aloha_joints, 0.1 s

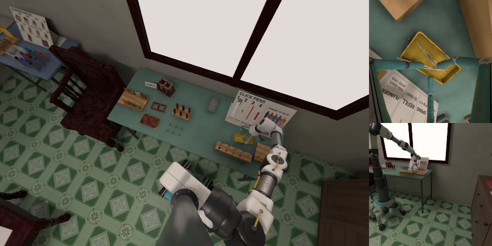R joints 61 12 -105 22 -71 62 55, 608 -111 766, -13 15 -98, -65 73 20, 34, tips 0 -24 168, 20 12 168, -20 12 168. Torso joints 540. Base. Head 39 69. Camera 20 29 2039, 28 23 -93, 63 -78 0
[1.066, 0.202, -1.825, 0.388, -1.240, 1.083, 0.954, 0.20, 0.000, -0.024, 0.168, 0.020, 0.012, 0.168, -0.020, 0.012, 0.168, 0.540, 0.000, 0.000, 0.000, 0.683, 1.200]

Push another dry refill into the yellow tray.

[1.095, 0.241, -1.830, 0.472, -1.255, 1.088, 1.000, 0.19, 0.000, -0.023, 0.168, 0.020, 0.012, 0.168, -0.021, 0.012, 0.168, 0.540, 0.000, 0.000, 0.000, 0.683, 1.200]
